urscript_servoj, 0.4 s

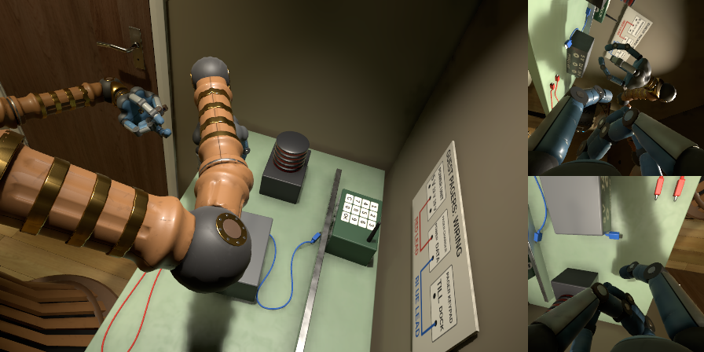R joints 33 59 -95 104 48 -94 -24, 636 -62 148, 15 -9 -98, -7 99 -10, 0, tips 0 35 115, 22 0 179, 0 -7 139, -22 0 179. L joints -46 -11 59 90 107 -88 154, 535 147 175, 28 -95 13, 89 30 34, 0, tips 0 -35 116, 22 0 179, 0 6 140, -22 0 179. Torso joints 509. Base. Camera 317 -643 832, 42 55 -72, 86 -49 13
servoj([0.5845, 1.0264, -1.6636, 1.8069, 0.8465, -1.6463, -0.4243]) # right
rq_move(255) # right
set_thumb([0.000, 0.035, 0.115]) # right
set_index([0.022, 0.000, 0.179]) # right
set_middle([0.000, -0.007, 0.139]) # right
set_ring([-0.022, 0.000, 0.179]) # right
servoj([-0.8002, -0.1945, 1.0291, 1.5711, 1.8695, -1.5380, 2.6886]) # left
rq_move(255) # left
set_thumb([0.000, -0.035, 0.116]) # left
set_index([0.022, 0.000, 0.179]) # left
set_middle([0.000, 0.006, 0.140]) # left
set_ring([-0.022, 0.000, 0.179]) # left
set_torso([0.509])
set_base([0.000, 0.000, 0.0000])

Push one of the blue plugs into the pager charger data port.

servoj([0.5362, 1.1279, -1.7486, 1.7753, 0.9374, -1.6265, -0.7931]) # right
set_thumb([0.000, 0.034, 0.119]) # right
set_middle([0.000, -0.013, 0.131]) # right
set_ring([-0.022, 0.000, 0.178]) # right
servoj([-0.8163, -0.1209, 1.0268, 1.4532, 1.8471, -1.5411, 2.6347]) # left
set_thumb([0.000, -0.034, 0.119]) # left
set_middle([0.000, 0.012, 0.131]) # left
set_base([0.000, 0.000, -0.0001])
